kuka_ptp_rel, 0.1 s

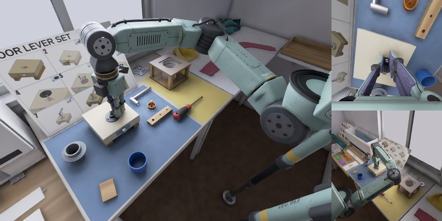R joints 19 102 -82 97 102 -96 -28, 674 260 87, 1 0 -100, -96 -28 -1, 14. Torso joints 566. Base. Camera 302 421 504, 44 -50 -75, -72 -69 4

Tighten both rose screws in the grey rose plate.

PTP_REL {A1 -0.40, A2 -0.56, A3 0.46, A4 -0.52, A5 -0.32, A6 -0.99, A7 -6.44}
GRIP(22.6)
